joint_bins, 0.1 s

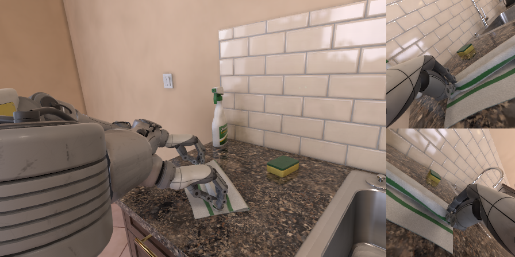R joints 89 33 -85 111 -155 78 -83, 621 60 934, 41 9 -91, 88 21 42, 0, tips 19 52 130, 23 65 136, 6 58 134, -11 57 131. L joints 24 60 -43 137 -2 -85 78, 581 296 934, 41 9 -91, -89 -18 -42, 0, tips 19 -53 131, 28 -62 137, 6 -59 135, -11 -55 131. Torso joints 679. Camera 596 -445 1284, -3 96 -28, 100 1 -7

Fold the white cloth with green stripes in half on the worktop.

129 128 128 127 129 127 127 22 128 129 129 129 127 128 128 126 128 128 126 128 129 129 128 128 129 128 128 9 129 128 128 129 130 128 128 130 128 128 129 128 128
